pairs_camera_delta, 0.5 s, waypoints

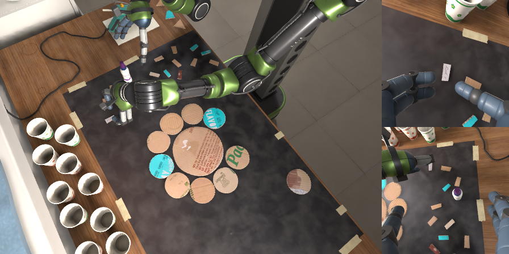R -195 -260 797, -37 68 64, -61 -69 38, 126, tips 0 -75 145, 12 74 146, -12 74 146. L -272 -47 852, -50 44 75, -60 -80 7, 26, tips 0 22 129, 12 -21 130, -12 -21 130. Camera 831, 3 -38 -93

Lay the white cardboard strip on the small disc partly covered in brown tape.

R: position x=+0 y=+0 z=+0 thumb thumb_x=+0 thumb_y=+0 thumb_z=+0 index index_x=+0 index_y=+0 index_z=+0 middle middle_x=+0 middle_y=+0 middle_z=+0 | L: position x=-26 y=+18 z=+41 rotation rx=+9.1 ry=+24.7 rz=-9.8 grip=+1 thumb thumb_x=+0 thumb_y=+1 thumb_z=+0 index index_x=+0 index_y=+0 index_z=+0 middle middle_x=+0 middle_y=+0 middle_z=+0
